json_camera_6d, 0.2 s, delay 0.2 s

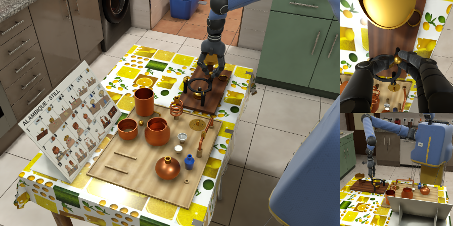R 194 -196 1582, -1 74 67, 96 20 -21, 9, tips 0 -16 176, 15 14 178, -15 16 178. Base. Camera 1046, 0 -74 -67
{"arm": {"position": [0.194, -0.196, 1.582], "rotation": [0.286, -0.642, 0.712, 0.958, 0.196, -0.208], "gripper": 0.009, "thumb": [0.000, -0.016, 0.176], "index": [0.015, 0.014, 0.178], "middle": [-0.015, 0.016, 0.178]}, "base": [0.000, 0.000, 0.000]}

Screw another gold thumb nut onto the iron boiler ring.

{"arm": {"position": [0.197, -0.193, 1.584], "rotation": [0.286, -0.642, 0.712, 0.958, 0.196, -0.208], "gripper": 0.000, "thumb": [0.000, -0.008, 0.173], "index": [0.015, 0.010, 0.176], "middle": [-0.015, 0.007, 0.175]}, "base": [0.000, 0.000, 0.000]}
